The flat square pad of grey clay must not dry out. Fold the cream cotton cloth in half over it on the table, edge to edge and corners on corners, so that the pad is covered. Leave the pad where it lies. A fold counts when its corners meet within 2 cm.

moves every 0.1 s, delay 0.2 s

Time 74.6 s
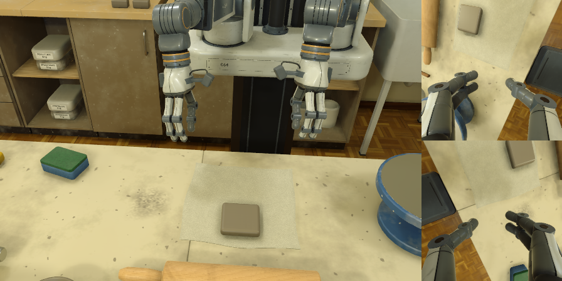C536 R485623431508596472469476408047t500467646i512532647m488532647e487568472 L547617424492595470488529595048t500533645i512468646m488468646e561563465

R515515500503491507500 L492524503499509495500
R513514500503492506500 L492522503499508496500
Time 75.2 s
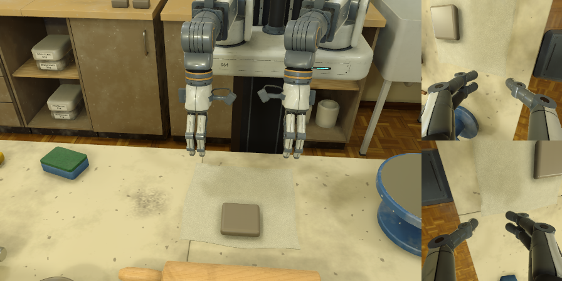C536 R493631430499598479488479403047t500467646i512532647m488532646e497574468 L543631425496595469506531595048t500533645i512468646m488468646e556574467

R503500501 L500502501
R501499501
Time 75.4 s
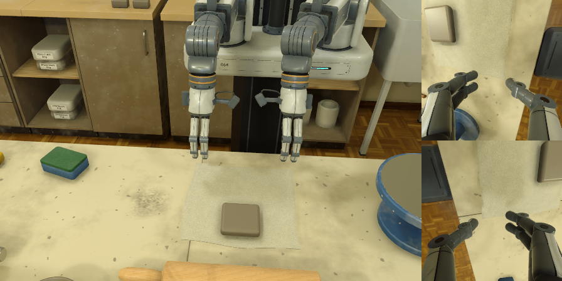C536 R494633430498598479491479403047t500467646i512532647m488532646e498575468 L542632426497595469509531595048t500533645i512468646m488468646e555575467

L500499501
L500499501
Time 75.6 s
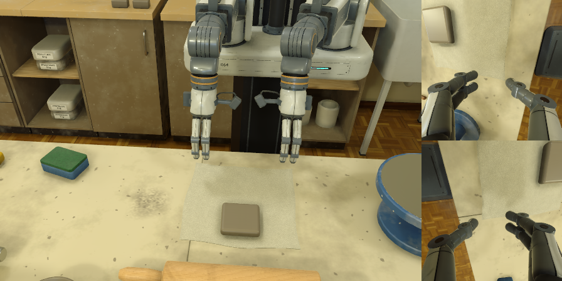C536 R494633430498598480491479403047t500467646i512532647m488532646e498575468 L542633426496595469509531595048t500533645i512468646m488468646e555575467

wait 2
R500498501 L501498501
hold
R501498501
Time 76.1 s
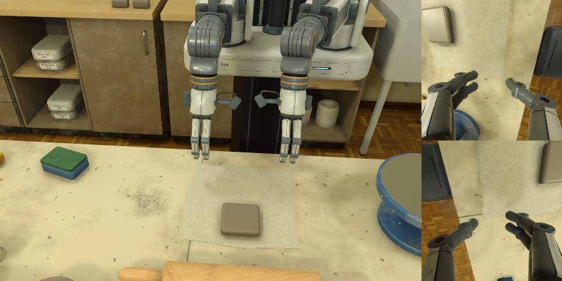C536 R494633430498598480491479403047t500467646i512532647m488532646e498575467 L542633426496595469509531595048t500533645i512468646m488468646e555575467

R501498501
hold
